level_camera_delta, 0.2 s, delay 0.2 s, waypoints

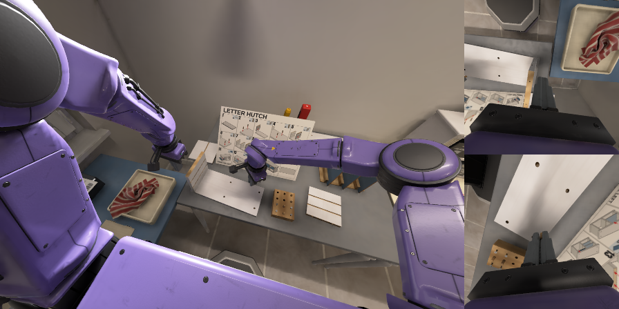R 88 608 323, 0 100 0, -41 0 91, 6. L -204 490 324, 0 100 1, -94 -1 35, 0. Base. Head 14 52. Camera 698, 0 79 61, 100 0 0

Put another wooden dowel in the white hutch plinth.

R440500520500470500494 L500500501500500499500 B499500500
